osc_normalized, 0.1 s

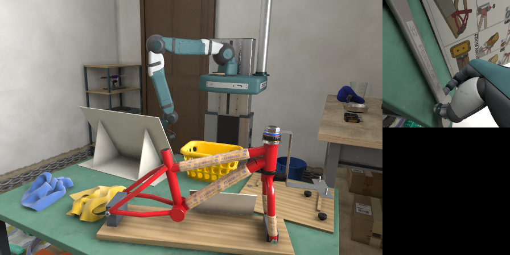R 311 -362 757, -12 -58 -81, 95 -31 8, 12, tips 15 28 124, 15 65 125, 6 44 68. Base. Camera 1447 428 1234, -89 -38 -26, -40 92 2

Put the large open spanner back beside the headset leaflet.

[0.000, 0.000, 0.000, 0.000, 0.000, 0.000, 0.62, 0.004, -0.007, 0.001, 0.000, 0.000, 0.000, 0.000, 0.000, 0.000, 0.000, 0.000, 0.000]
